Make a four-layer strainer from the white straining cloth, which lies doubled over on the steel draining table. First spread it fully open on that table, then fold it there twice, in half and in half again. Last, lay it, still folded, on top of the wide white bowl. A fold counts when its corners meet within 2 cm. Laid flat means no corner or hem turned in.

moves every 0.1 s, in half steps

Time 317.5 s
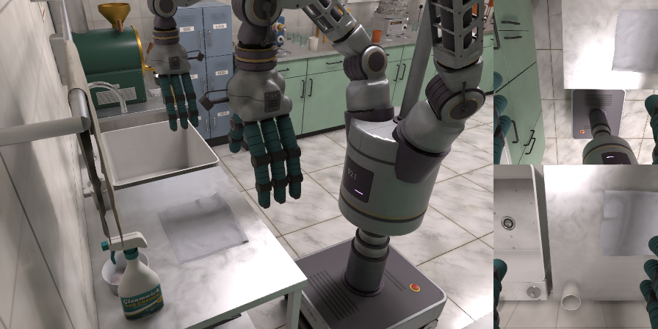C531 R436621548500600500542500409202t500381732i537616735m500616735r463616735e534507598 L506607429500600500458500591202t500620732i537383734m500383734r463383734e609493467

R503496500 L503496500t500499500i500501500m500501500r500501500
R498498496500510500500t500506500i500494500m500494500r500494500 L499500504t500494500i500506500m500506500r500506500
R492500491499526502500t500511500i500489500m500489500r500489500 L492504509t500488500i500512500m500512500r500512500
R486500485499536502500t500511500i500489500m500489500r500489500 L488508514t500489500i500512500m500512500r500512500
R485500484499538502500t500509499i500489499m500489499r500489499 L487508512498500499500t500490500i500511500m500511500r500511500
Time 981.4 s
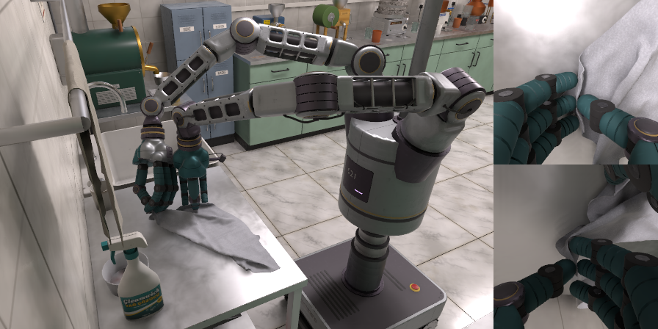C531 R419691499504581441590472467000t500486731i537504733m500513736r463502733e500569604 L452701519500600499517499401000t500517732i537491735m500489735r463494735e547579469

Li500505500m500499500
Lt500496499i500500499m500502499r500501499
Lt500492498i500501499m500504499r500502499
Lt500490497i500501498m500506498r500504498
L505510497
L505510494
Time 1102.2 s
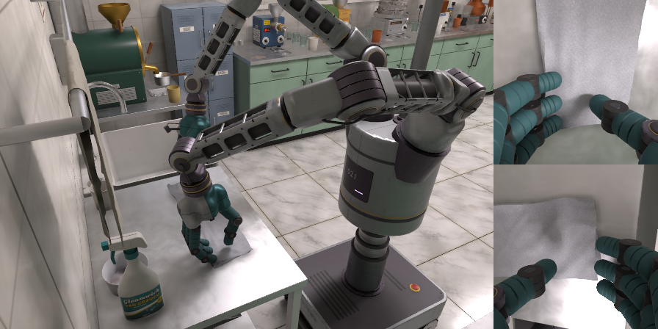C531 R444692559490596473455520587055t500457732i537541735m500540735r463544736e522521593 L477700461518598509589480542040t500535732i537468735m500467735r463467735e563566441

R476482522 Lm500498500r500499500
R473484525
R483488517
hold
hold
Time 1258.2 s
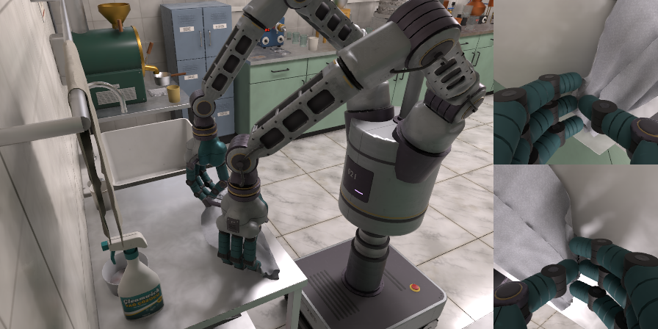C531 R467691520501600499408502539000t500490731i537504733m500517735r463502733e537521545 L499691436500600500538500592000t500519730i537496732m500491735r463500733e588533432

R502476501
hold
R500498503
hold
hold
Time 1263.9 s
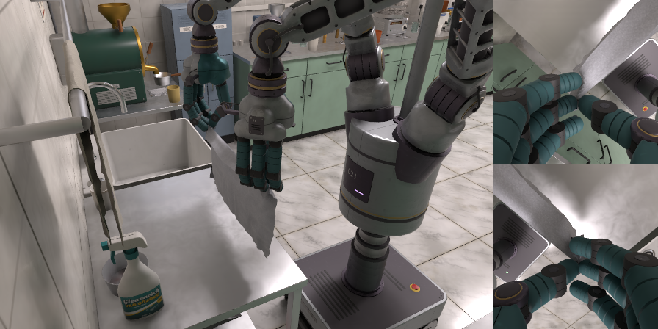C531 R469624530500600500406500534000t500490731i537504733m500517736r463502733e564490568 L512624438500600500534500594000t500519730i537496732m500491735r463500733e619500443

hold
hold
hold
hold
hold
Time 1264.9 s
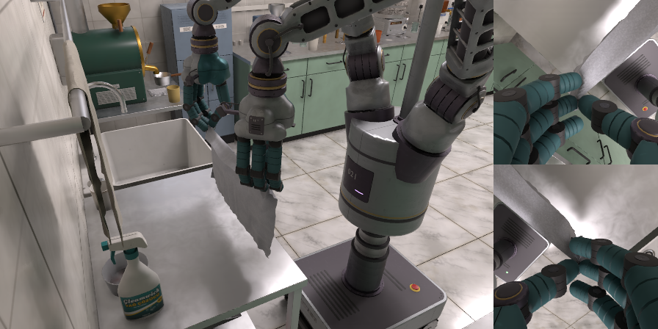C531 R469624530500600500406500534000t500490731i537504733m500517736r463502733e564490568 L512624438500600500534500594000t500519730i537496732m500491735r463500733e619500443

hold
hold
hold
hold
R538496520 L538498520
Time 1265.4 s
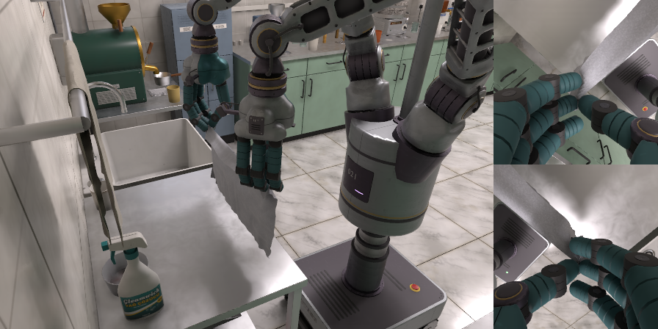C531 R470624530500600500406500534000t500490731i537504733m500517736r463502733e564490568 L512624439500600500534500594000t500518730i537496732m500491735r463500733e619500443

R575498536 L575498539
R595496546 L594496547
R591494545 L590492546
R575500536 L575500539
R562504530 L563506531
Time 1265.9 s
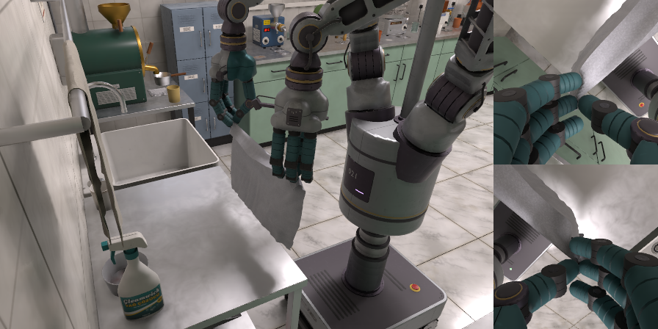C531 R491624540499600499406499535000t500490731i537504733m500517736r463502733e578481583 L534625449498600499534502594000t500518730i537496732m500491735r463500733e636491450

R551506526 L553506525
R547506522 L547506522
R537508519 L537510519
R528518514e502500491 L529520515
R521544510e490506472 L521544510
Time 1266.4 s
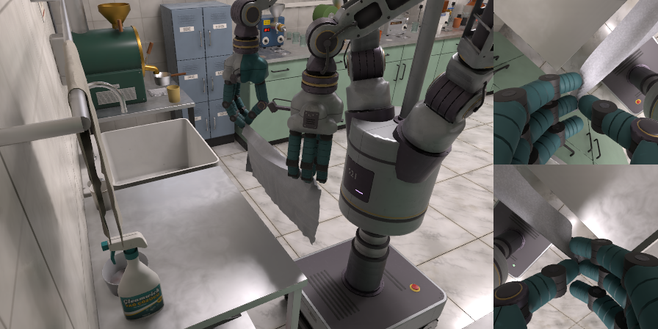C531 R501629545499600500406500534000t500490731i537504733m500517736r463502733e583479590 L544629454499600499534501594000t500518730i537496732m500491735r463500733e643488453

R516572509e476510458 L515570507e471520472
R512588508e464516450 L513590506
R512590505500498500500e460520449 L512592505
R510578506e463520457 L510578506
R506558505e468518467 L506556505
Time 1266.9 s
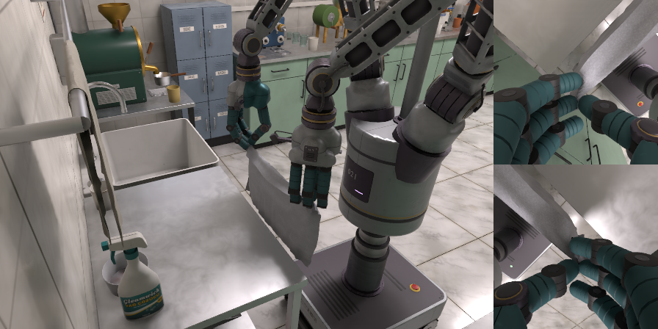C531 R503651546501600501406501534000t500490731i537504733m500517736r463502733e575483578 L546652455501600500534499594000t500518730i537496732m500491735r463500733e633494446

R494532498497500500500 L493530499500500500500
R475512489500500497500 L475512489501500498500
R452504479502500494500 L453504478502500494500
R434504469504500493500 L437504469504500493500
R427506466502500491500 L427506466504500493500
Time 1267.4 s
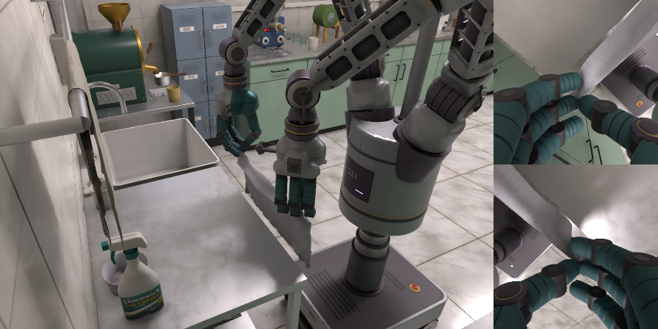C531 R493655541506600503406505534000t500490731i537504733m500517736r463502733e565489569 L535656450505600503534496594000t500518730i537496732m500491735r463500733e623500441

R427506466502500494500 L427506466504500493500
R430512468501502496500 L430510468502500494500
R431516469500500497500 L433516468500500497500
R430524468500500497500 L431524467498500499500e433562479
R427528468 L428528467498500499500
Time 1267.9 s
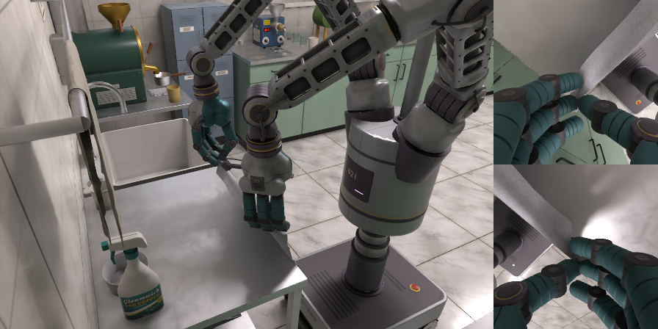C531 R474660532513599506407510534000t500490731i537504733m500517736r463502733e549503557 L516661441512599506534491594000t500518730i537496732m500491735r463500733e605515435

R428534467500500500500 L428534467500500500500
R430536468500500500500 L430536468500500500500
R431542469 L431540469497500503500
R430546471498500506500 L431544469
R433550471496500507500 L434548469495500506500
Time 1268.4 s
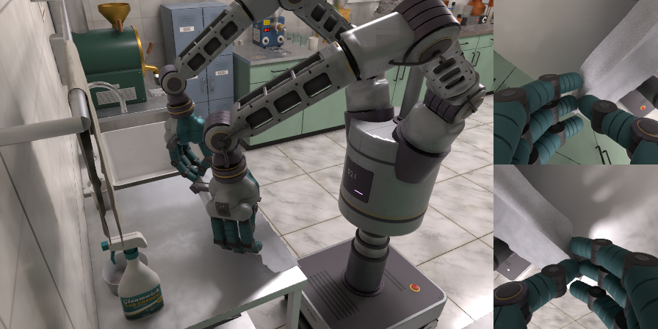C531 R455672523514599507407511534000t500490731i537504733m500517736r463502733e534523548 L497672432514599507534489594000t500518730i537496732m500491735r463500733e588532433

R436550471495500509500 L434550469496500507500e447572497
R441550473 L440550472495500509500e454570495
R444546476496500507500 L446546474
R453540478495500509500 L453540478494500510500
R459534483495500512500 L460534482494500510500
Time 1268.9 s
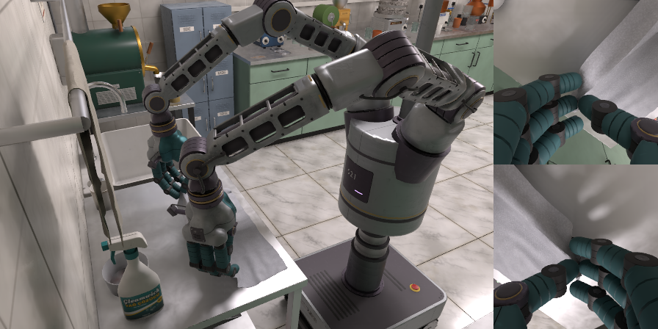C531 R440685516511599505406509534000t500490731i537504733m500517736r463502733e524541544 L482685425510599505534492594000t500518730i537496732m500491735r463500733e576549433

R465530485494502513500 L466528484492500512500
R469526487494500513500 L469524487494500513500
R472522489493500515500 L472522489493500515500
R478518492493500515500 L478518489493500515500
R490508496 L488508495
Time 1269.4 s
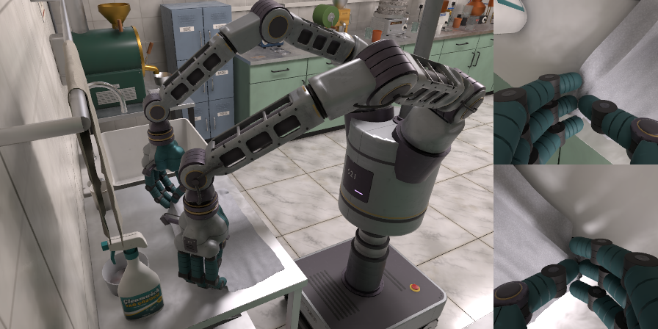C531 R432692512502600500406502534000t500490731i537504733m500517736r463502733e521545543 L475692421501600501534499594000t500518730i537496732m500491735r463500733e573554434

R497498500 L498498499
hold
hold
hold
hold
L500496500
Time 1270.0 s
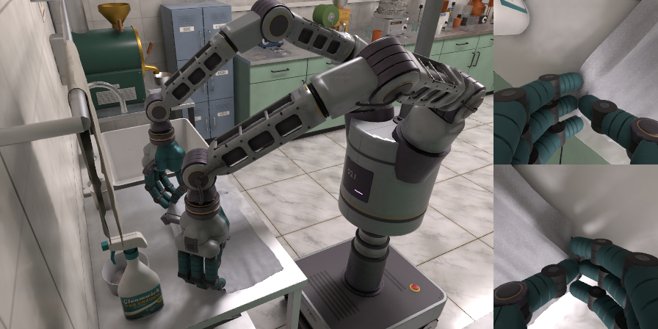C531 R432692512501600500406501534000t500490731i537504733m500517736r463502733e522544543 L474692421500600500534500594000t500518730i537496732m500491735r463500733e574553433

L500496500
hold
hold
hold
L502496501
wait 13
R502512501 L502512501
R504528501 L502528501
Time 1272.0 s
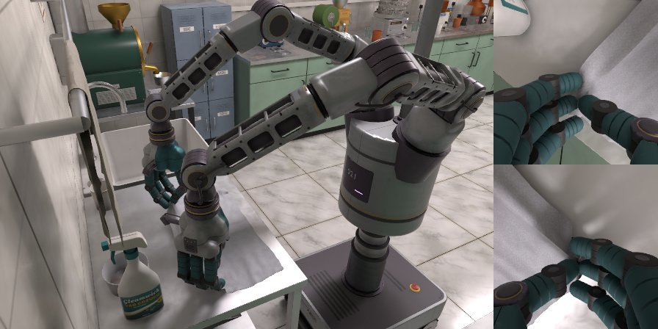C531 R432692512500600500406500534000t500490731i537504733m500517736r463502733e522545543 L474693421500600500534500594000t500518730i537496732m500491735r463500733e574554434

R508532499 L505532507
R513522498e499520486 L507524514
R518514497 L508514518
R518512497 L507510517
R515512497 L507510514
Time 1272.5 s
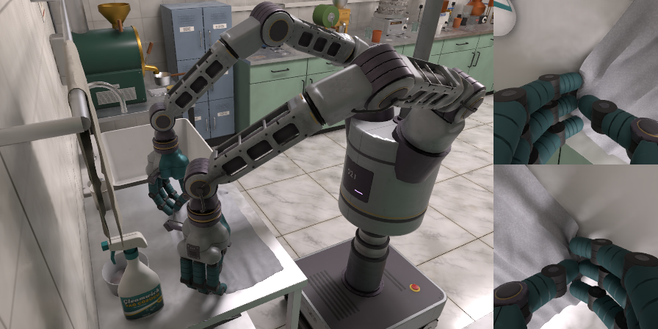C531 R435700511501600500406500534000t500490731i537504733m500517736r463502733e522547541 L475700424500600500534500594000t500518730i537496732m500491735r463500733e572556434

R510510498t500507497i500501500m500492497 L505512512r500499500
R507508498t500496499i500510501m500500498r500510501 L503510505t500502500i500492502m500498499r500490502
R506510500t500477501i500525502m500516499r500524502 L503510503t500514501i500481502m500483500r500477502
Rt500467502i500531502m500517499r500532502 Lt500522502i500472502m500473500r500471502
R502506501t500471502i500527502m500523501r500527501 Lt500523502i500480500m500474501r500473502
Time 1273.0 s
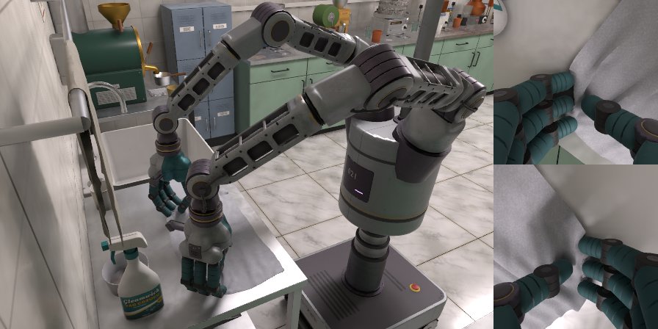C531 R436701511500600500406500534022t500476731i537521733m500526734r463520733e522548540 L475702425500600500534500594018t500526730i537480734m500479734r463486732e572556434

R499506504t500470501i500529501m500525501r500529501 L501508498t500521502i500485500m500476501r500472502
R496508505t500475500i500518500m500522500r500527500 L501508496t500517502i500485500m500483500r500475501
R493508505500500500500t500479500i500514500m500518500r500511500 L501508493t500514501i500491500m500486500r500490500
R493506505r500501500 L501508493t500510502i500496501r500499501
R493506508t500500501i500502501m500503501r500497500 L501508496t500501501i500503500m500499501r500503500
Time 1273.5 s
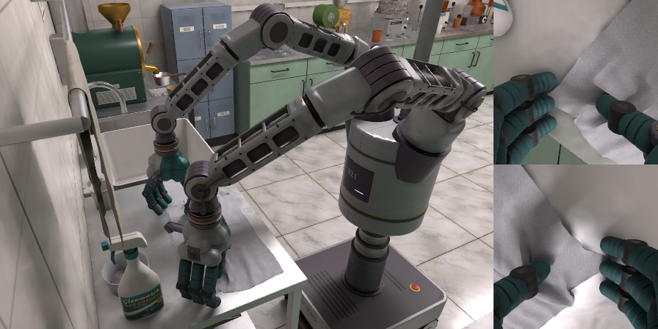C531 R434701511500600500406500534075t500445731i537548733m500549733r463549734e521549541 L475702423500600501534499594062t500545731i537461734m500455733r463458734e572558434

R493506508t500511500i500496500m500496501r500496500 L501508496t500493500i500505500m500505501r500503500
R493506508t500516499i500493500m500492501r500495500 L501508496t500488498i500506499m500508500r500504499
R491506508 L501508493t500489498
R493506508t500508499 L501508493t500492498i500504499m500504500r500504499
R495506506t500505500i500497500m500497501r500498500 L502508494t500496500m500503501r500502500
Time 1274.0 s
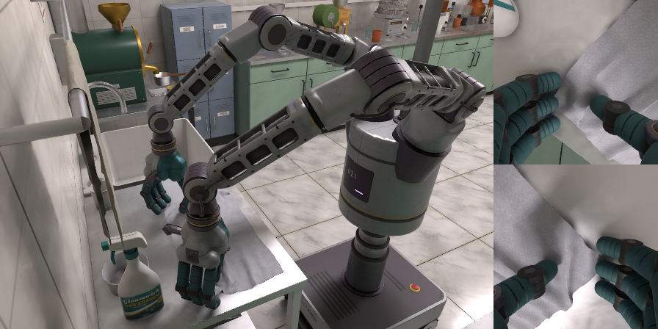C531 R432701512500600500406500534054t500459730i537541733m500541733r463542734e520550541 L474702422500600500534500594044t500535730i537468733m500463733r463464733e571559434

R493506508t500502500 L502506494t500500501m500501501
R493506508t500500501 L501506493i500500501m500499501r500500501
R493506508i500499501 L501506493t500502501
R492506506t500498501i500500501 L499506492t500502501
R491506508 L499508492t500502501m500498501
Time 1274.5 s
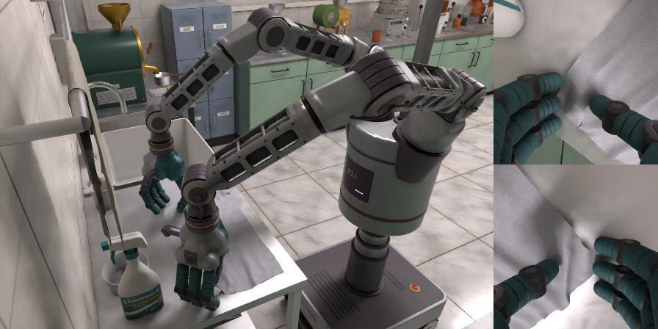C531 R430701513500600500406500534050t500460731i537538734m500537733r463541734e519552542 L473702420500600501534499594042t500536730i537469734m500465733r463465734e571560433

R491506508t500499501r500500501 L501508490t500502501
R492506509 L501508490m500498501
R492506509r500501501 L501508490t500501501r500498501e495524496
R492508509 L501508490
R492508509t500501500 L502508489m500498501
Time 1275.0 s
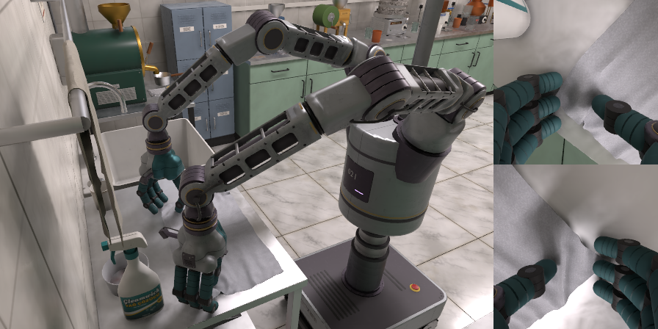C531 R428701513501600499406501534053t500457732i537538734m500538733r463540734e517554543 L473702418500600501534499594046t500539731i537469734m500464734r463465734e571562432

R493508508m500502501
R496506507 L504508495
R499498507 L503500497t500499500
R499488507 L503490497i500499500
R500470503 L504470498
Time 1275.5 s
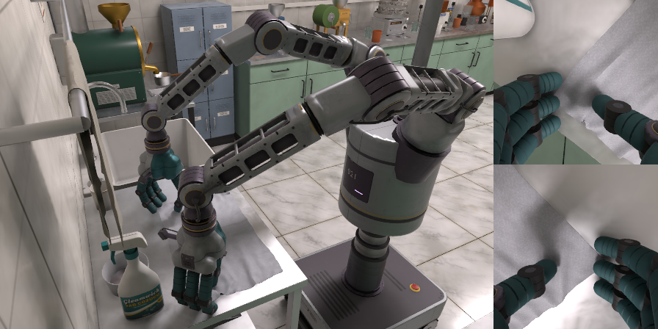C531 R426701514500600500406500534053t500457732i537539734m500539734r463541735e517554544 L472701417500600501534499594047t500539732i537469734m500464734r463464735e571562432

R502450501 L504450501
R504442501t500495500i500506500m500505500r500504500 L503442503t500503500i500493500m500498500r500497500
R505448504 L503448503
R504456501r500503500 L503456505r500498500
R507458498m500502500 L503458508
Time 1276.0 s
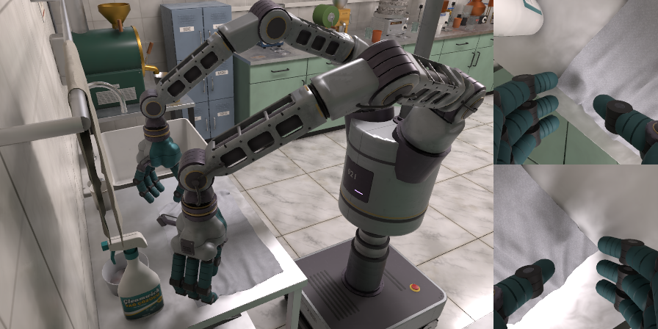C531 R427689514500600500406500534062t500453732i537544734m500544734r463545735e520546545 L473689417500600500534500594051t500541732i537462734m500462734r463461735e574553433

R514460496 L505460512
R518460497 L507460517
R521464497 L509464521e500492503
R518466494 L509468521e502494501
R514480496 L506480511
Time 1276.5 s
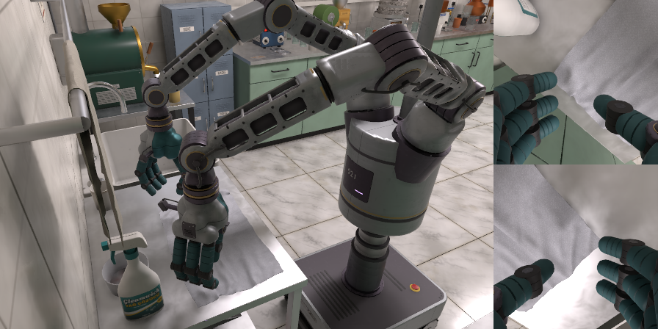C531 R431679513499600499406500534064t500453732i537544734m500544734r463545735e525538545 L474680421500600500534500594052t500541732i537461734m500461734r463461735e577546434

hold
L502498501
hold
R506496505500498500500t500497500i500503500m500503500r500503500 L506494505500502500500t500503500i500497500m500497500r500497500
R525490514500490503500t500491500i500509500m500509500r500508500 L524488513497510503500t500509500i500491500m500491500r500491500
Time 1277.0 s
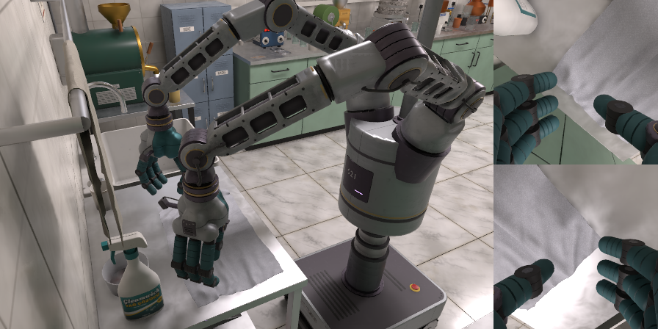C531 R431679513500600500406500533065t500452732i537545734m500545734r463545735e525537545 L475680422500600500535500594053t500542732i537461734m500461734r463461735e577546434

R546484524498482506500t500486500i500514500m500514500r500513500 L543482524496518505500t500514500i500486500m500486500r500486500
R557480529498478509500t500486500i500513500m500513500r500513500 L555480532495522506500t500517500i500483500m500483500r500483500
R558482531498478509500 L555480532495524506500t500515500i500486500m500486500r500486500
R556488530498478506500i500504500m500504500 L553486530496524505500m500491500
R552492529499478504500 L550492528497522503500
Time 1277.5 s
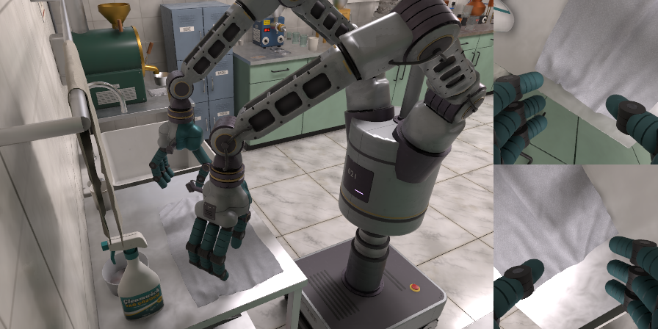C531 R444676519493600497401493515094t500437732i537560734m500560734r463560735e534520552 L487676428494600495552507585092t500561732i537441734m500441734r463441735e589530434

R552494529500478503500 L550494528499520504500e536476489
R554494526500478503500 L553494527499520504500e536478489
R556494527500478506500 L554494526497522503500e532478493
R553496527500480506500 L551496526497522503500
R552500529500482506500 L551498526496520505500
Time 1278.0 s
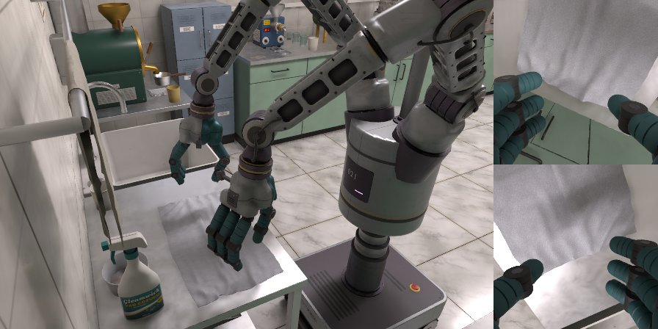C531 R458675526487599494401486495096t500437732i537560734m500560734r463560735e541508560 L500676435487599493568514572095t500563732i537440734m500440734r463440735e600520433

R551502526499482507500 L551502523493516505500
R553508525499484510500 L551508526492516506500
R553514525498484511500 L551514526492516506500
R553522525499484513500 L551522526491516508500
R551526526499486513500 L550526525491514508500e496482523
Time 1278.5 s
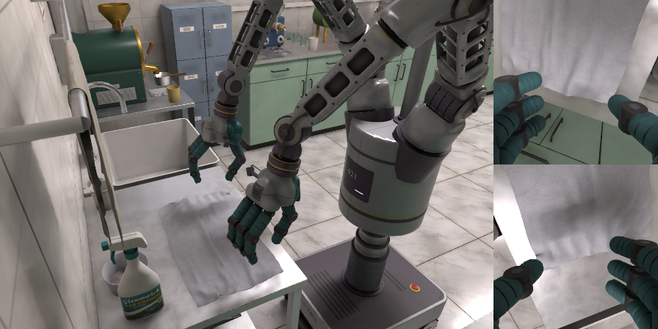C531 R470679532477597490405475479096t500437732i537560734m500560734r463560735e547501566 L512679441478597488577525559095t500563732i537440734m500440734r463440735e606511439

R548530524499486510500 L548530524492514506500
R545532521501488508500 L545532521492512506500
R541534520501488508500 L540534521492512506500
R538534517499490507500 L540534521493512505500e489520485
R535532517499490507500 L540534518495510503500e502536454
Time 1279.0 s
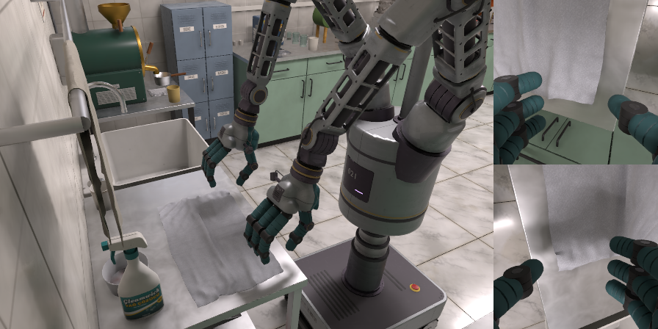C531 R481688537468594486412465469096t500437732i537560734m500560734r463560735e546502565 L523688446469594485581534547095t500563732i537440734m500440734r463440735e604509442

R538538517501488508500 L542540518493510505500e506550439
R545546521499486510500 L544548520492514509500e501560435
R535536517499490507500 L532538518e498550451
R518514510 L515514510499504504500e498526475
Re491504508 L505498504500502500500e498506496
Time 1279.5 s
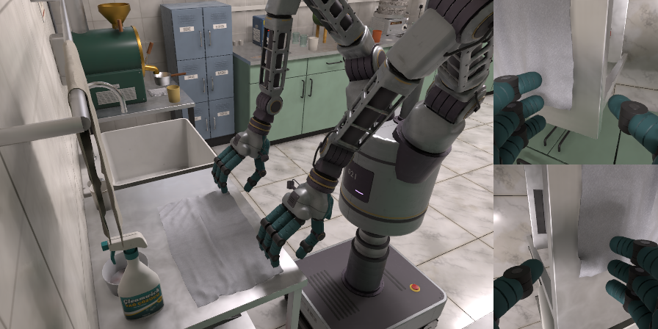C531 R489697541462591483418459461096t500437732i537560734m500560734r463560735e541508560 L531697450463591482582541539095t500563732i537440734m500440734r463440735e605520429

L502496501
hold
hold
hold
R500498500 L502498501
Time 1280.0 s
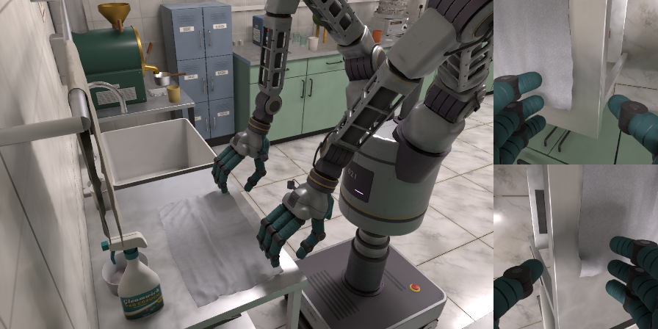C531 R489697541463591483417460461096t500437732i537560734m500560734r463560735e541508562 L531697450463591483583541538095t500563732i537440734m500440734r463440735e605520430

R500500503
Re484504491 Le488504492
R502498501e478502486 L502498501e482504487
Re475500483 Le479504482
Re473502482 Le480508480
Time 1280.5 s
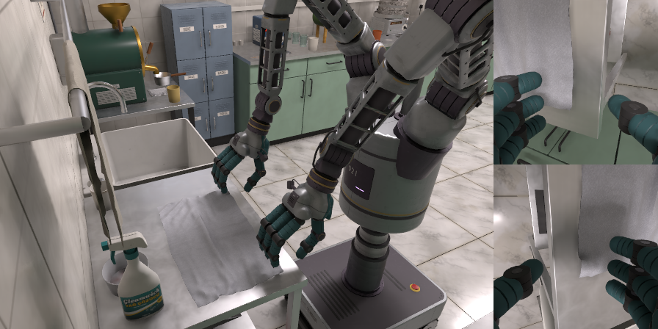C531 R489697541463592483417460461096t500437732i537560734m500560734r463560735e538508559 L531698450463591483583541538095t500563732i537440734m500440734r463440735e603520428

Re470502482 Le481506479
Re468502482 Le479506479
Re469502484 Le480506480
Re472502484 Le482506481
Re475502486 Le485504484
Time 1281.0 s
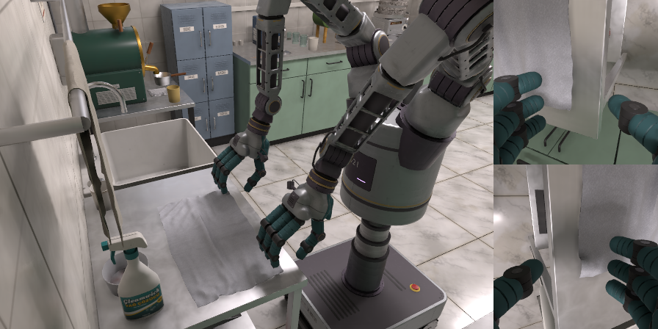C531 R489698541463591483417460461096t500437732i537560734m500560734r463560735e531507555 L531698450463591483583540538095t500563732i537440734m500440734r463440735e598521422

R503494503e479502490 L503494503e488504487
Re484502491 Le489504491
L502494501
hold
hold
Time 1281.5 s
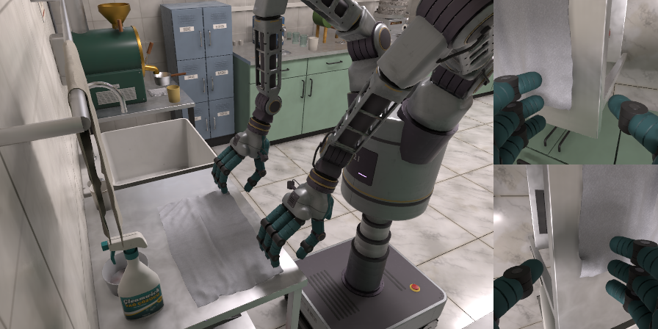C531 R489698541463592483417460461096t500437732i537560734m500560734r463560735e528507553 L531698450463591483583541539095t500563732i537440734m500440734r463440735e596521420

hold
hold
hold
L502466501
L502436501
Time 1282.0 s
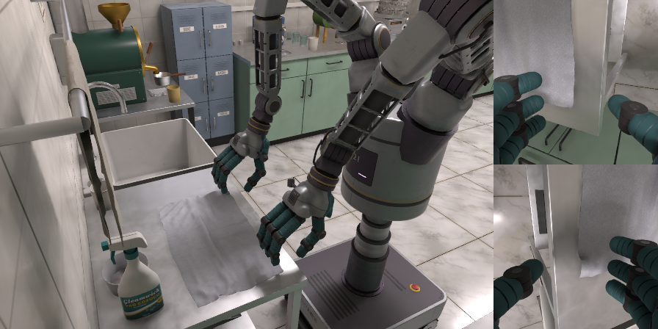C531 R489697540463592483417460461096t500437732i537560734m500560734r463560735e528506553 L531693449463591483583541538095t500563732i537440734m500440734r463440735e597519421

L502418501
L502420504e524422539
L500422503e523424544
L500428503e523432544
L500454503
